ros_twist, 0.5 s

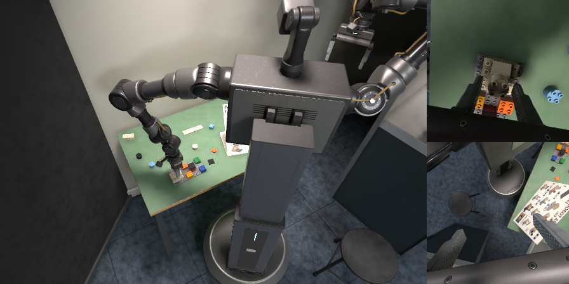R 266 -216 1426, -21 6 -98, 30 95 0, 110. L 92 439 803, 0 0 -100, 77 64 0, 48. Base. Camera -716 118 2022, 64 10 -76, 16 -99 1

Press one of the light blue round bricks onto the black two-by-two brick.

right_twist: {linear: {x: 0.000, y: 0.000, z: 0.000}, angular: {x: 0.00, y: 0.00, z: 0.00}}
right_gripper: {position: 0.110}
left_twist: {linear: {x: 0.025, y: 0.014, z: 0.078}, angular: {x: -0.01, y: -0.01, z: -0.02}}
left_gripper: {position: 0.054}
cmd_vel: {linear: {x: 0.000, y: 0.000}, angular: {z: 0.000}}
